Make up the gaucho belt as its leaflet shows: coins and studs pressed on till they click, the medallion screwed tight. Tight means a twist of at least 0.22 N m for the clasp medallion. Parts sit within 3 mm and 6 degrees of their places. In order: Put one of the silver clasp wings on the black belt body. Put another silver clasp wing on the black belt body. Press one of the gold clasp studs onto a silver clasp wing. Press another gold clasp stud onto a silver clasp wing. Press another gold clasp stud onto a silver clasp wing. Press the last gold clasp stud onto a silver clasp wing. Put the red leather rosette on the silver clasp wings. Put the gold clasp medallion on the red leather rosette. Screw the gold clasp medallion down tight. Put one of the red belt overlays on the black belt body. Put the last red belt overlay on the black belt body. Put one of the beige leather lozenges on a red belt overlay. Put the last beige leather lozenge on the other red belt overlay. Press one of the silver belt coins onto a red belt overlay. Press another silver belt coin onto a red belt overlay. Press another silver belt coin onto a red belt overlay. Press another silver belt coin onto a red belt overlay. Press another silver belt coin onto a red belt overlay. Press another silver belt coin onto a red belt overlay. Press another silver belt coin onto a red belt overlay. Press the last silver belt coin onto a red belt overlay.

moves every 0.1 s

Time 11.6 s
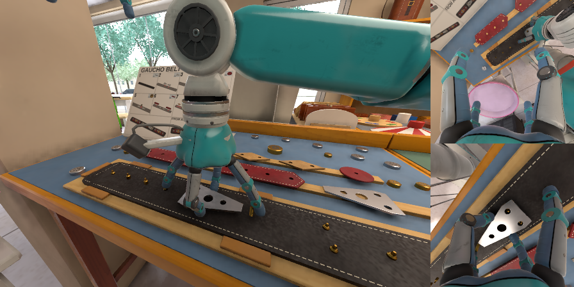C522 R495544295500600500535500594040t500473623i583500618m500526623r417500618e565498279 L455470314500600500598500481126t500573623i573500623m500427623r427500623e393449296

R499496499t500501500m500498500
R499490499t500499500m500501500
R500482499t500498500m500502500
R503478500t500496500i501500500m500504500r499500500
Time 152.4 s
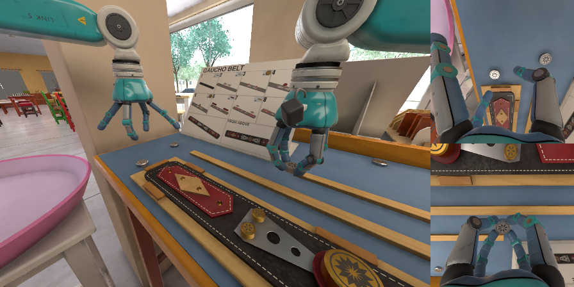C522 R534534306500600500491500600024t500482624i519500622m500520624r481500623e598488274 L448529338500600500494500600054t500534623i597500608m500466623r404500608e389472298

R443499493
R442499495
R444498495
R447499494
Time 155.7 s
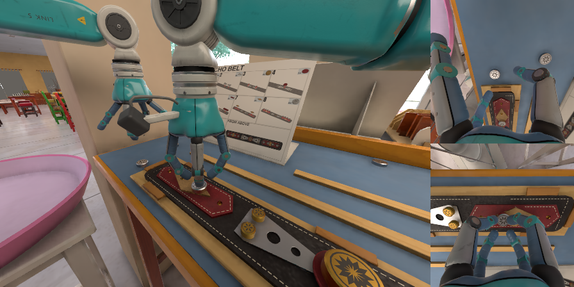C522 R492535301500600500491500600027t500480624i521500622m500521623r480500623e561488282 L448529338500600500494500600054t500534623i597500608m500466623r404500608e389472298

R525494500i510500501
R539498498m500507500r493500500
R549498496t500498500
R555498496e554501491
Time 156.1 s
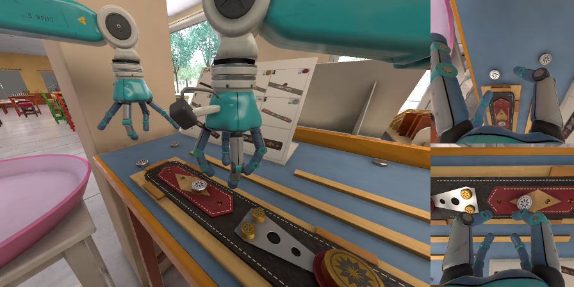C522 R507534301500600500491500600049t500468624i531500623m500531623r469500623e576489281 L448529338500600500494500600054t500534623i597500608m500466623r404500608e389472297

R556498496e553498488
R555499496
R554500497
R554500497
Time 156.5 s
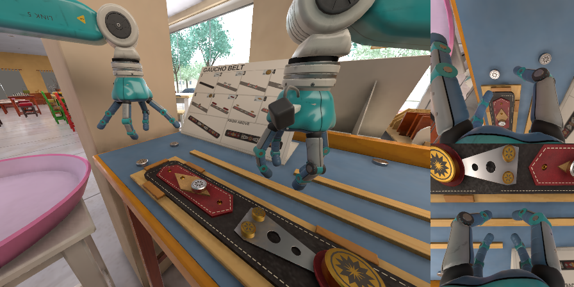C522 R531534300500600500491500600050t500468624i531500623m500532623r469500623e599488274 L448529338500600500494500600054t500534623i597500608m500466623r404500608e389471298

R553499497
R552498497
R552498497
R552498497
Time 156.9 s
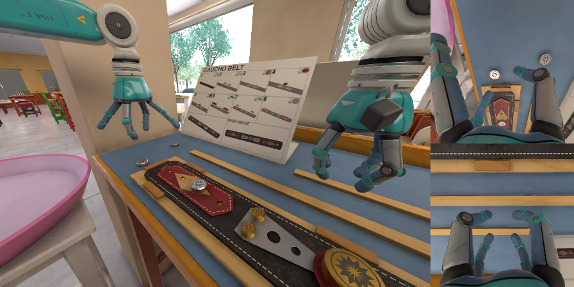C522 R553534299500600500491500600050t500468624i531500623m500532623r469500623e616487263 L448529338500600500494500600054t500534623i597500608m500466623r404500608e389471298

R554498498
R553497499
R554497499
R554499499
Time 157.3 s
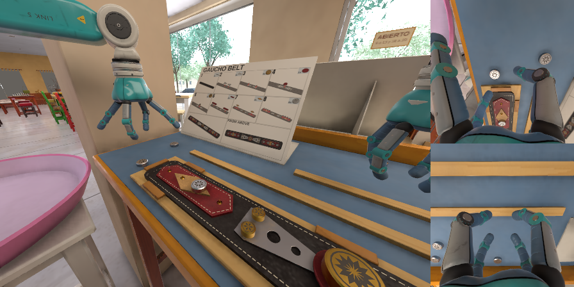C522 R577534299500600500491500600050t500468624i531500623m500532623r469500623e629484249 L448529338500600500494500600054t500534623i597500608m500466623r404500608e389471298

R554501498
R554500498
R552498498e514487473
R551497496
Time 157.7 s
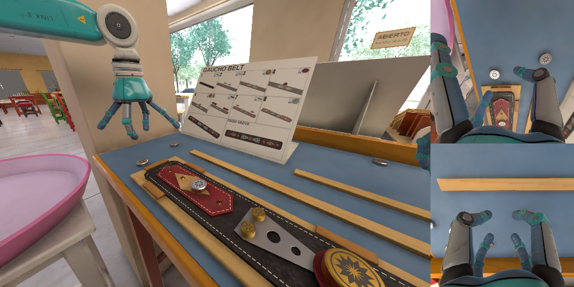C522 R600534298500600500491500600050t500468624i531500623m500532623r469500623e637480236 L448529338500600500494500600054t500534623i597500608m500466623r404500608e389471298

R551498494
R551499494
R552498496
R554498496
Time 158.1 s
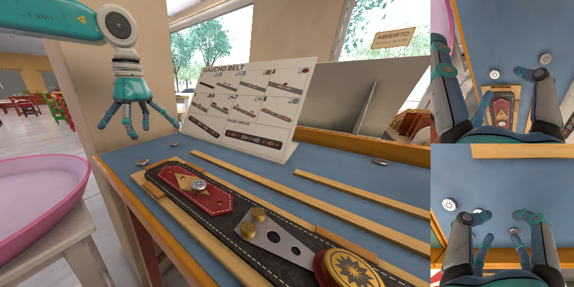C522 R622534297500600500491500600050t500468624i531500623m500532623r469500623e641476227 L448529338500600500494500600054t500534623i597500608m500466623r404500608e389471298

R553497495
R549497496
R541499497
R527504499
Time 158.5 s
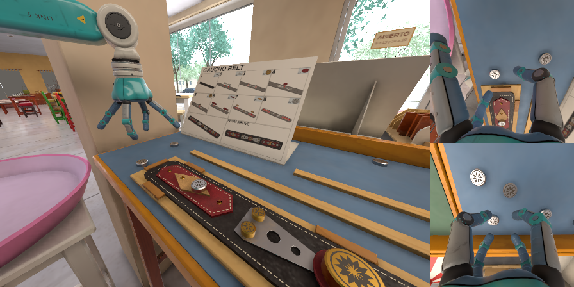C522 R641534296500600500491500600050t500468624i531500623m500532623r469500623e642475223 L448529338500600500494500600054t500534623i597500608m500466623r404500608e389471298

R515507500
R507506500
R503502500
hold
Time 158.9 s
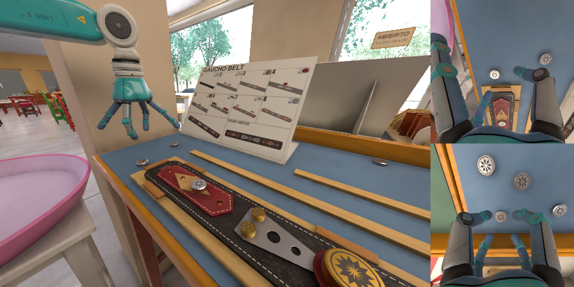C522 R648537296500600500491500600050t500468624i531500623m500532623r469500623e642477224 L448529338500600500494500600054t500534623i597500608m500466623r404500608e389471298

hold
hold
R501510499t500506500i495500500m500495500r505500500
R503520499
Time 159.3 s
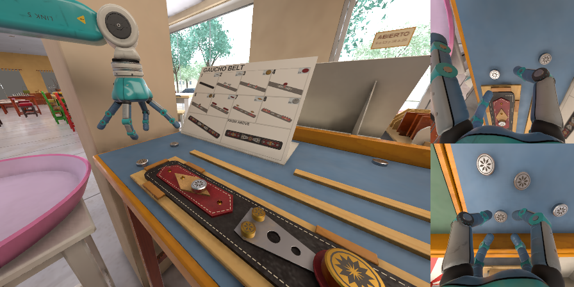C522 R648539296500600500491500600048t500469624i530500623m500531623r469500623e642478224 L448529338500600500494500600054t500534623i597500608m500466623r404500608e389471298

R502522498t500506500i495500500m500495500r505500500
R500515499t500506500i495500500m500495500r505500500
R499509498t500506500i495500500m500495500r505500500
R500504499t500506500i495500500m500495500r505500500
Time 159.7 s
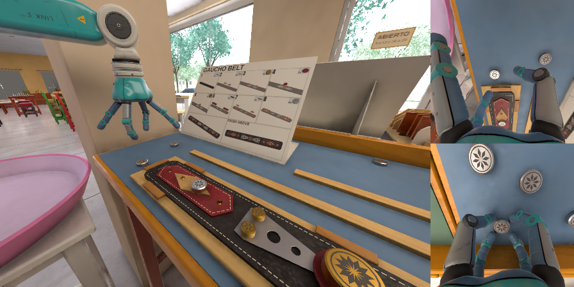C522 R648547296500600500491500600034t500477624i524500623m500525623r475500623e641481224 L448529338500600500494500600054t500534623i597500608m500466623r404500608e389471298

Rt500506500i495500500m500495500r505500500
Rt500506500i495500500m500495500r505500500
Rt500506500i495500500m500495500r505500500
Rt500501499i494500500m500499500r505500500
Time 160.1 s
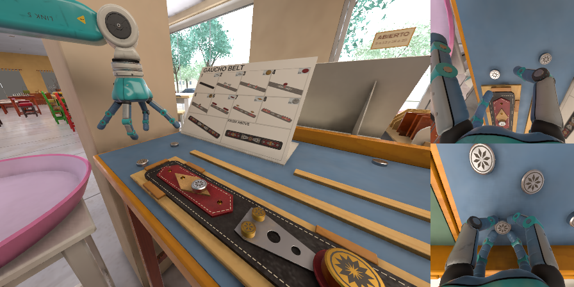C522 R649547296500600500491500600026t500482624i520500624m500521624r480500623e641481224 L448529338500600500494500600054t500534623i597500608m500466623r404500608e389471298

Rt500504498i496500498m500496498r503500498
Rm500495498r504500498
R500499500
R500492499
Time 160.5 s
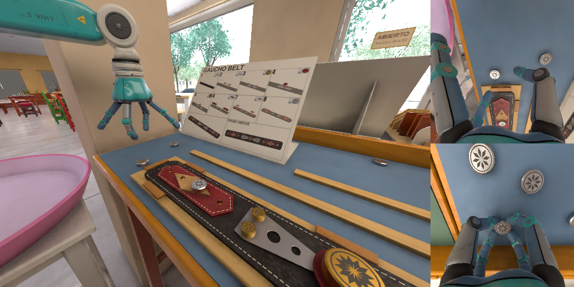C522 R648547296500600500491500600025t500482624i519500623m500521623r481500623e641481224 L448529338500600500494500600054t500534623i597500608m500466623r404500608e389471298

R500484499r503500499e501490500
R498474500
R495471500500499500500
R487476500500496500500
